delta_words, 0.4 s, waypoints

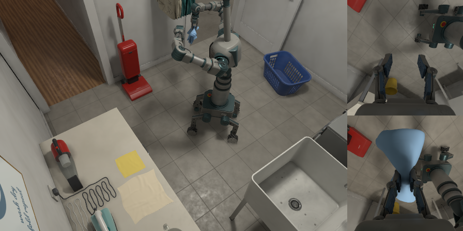R 201 1372 2060, 1 100 0, 98 -1 -21, 16. L 55 1382 1746, 0 100 1, 98 0 -21, 55. Base. Camera 2310, 0 80 60, 100 0 0

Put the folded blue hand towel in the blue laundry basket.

R right 1 away 2 cw 1 close 7 L right 1 away 2 tipaway 0 B486452456
